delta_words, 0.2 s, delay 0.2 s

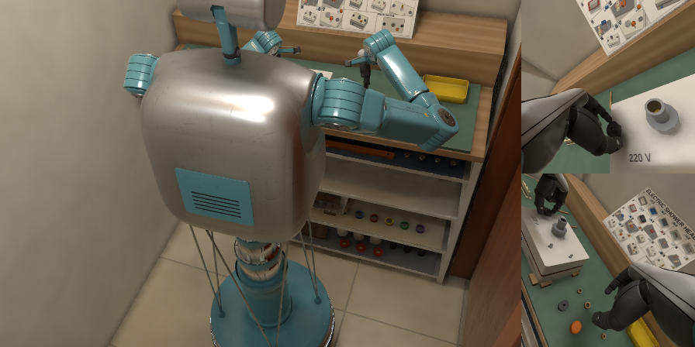R 223 1006 1260, 0 100 0, -1 0 100, 25, tips 15 19 124, 16 75 126, 6 44 74. L -59 1051 1397, 1 100 0, 10 0 -99, 20, tips 15 -23 124, 16 -71 125, 6 -44 74. Base. Camera 1984, -8 74 66, 99 10 0

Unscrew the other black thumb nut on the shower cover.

Rt500499500i500500500m500500500 L right 0 cw 25 close 1t500500500i500500500m500500499
